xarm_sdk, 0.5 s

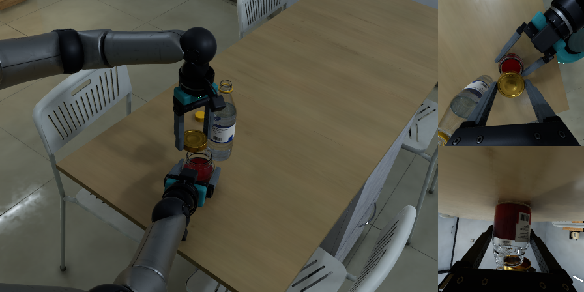R 433 303 53, 35 86 -37, -93 37 0, 71. L 418 321 128, 1 0 -100, -89 -45 -1, 60. Camera 301 -448 837, 16 71 -68, 99 -15 8
right.set_servo_cartesian([432.7, 303.3, 52.9, -179.7, 68.5, -111.7])
right.set_gripper_position(752)
left.set_servo_cartesian([418.4, 321.3, 127.8, -179.7, -0.4, -63.0])
left.set_gripper_position(636)

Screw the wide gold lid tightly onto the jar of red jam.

right.set_servo_cartesian([432.7, 303.3, 53.0, -179.6, 68.5, -111.6])
right.set_gripper_position(648)
left.set_servo_cartesian([428.3, 295.6, 118.1, -179.7, -0.4, -63.0])
left.set_gripper_position(533)
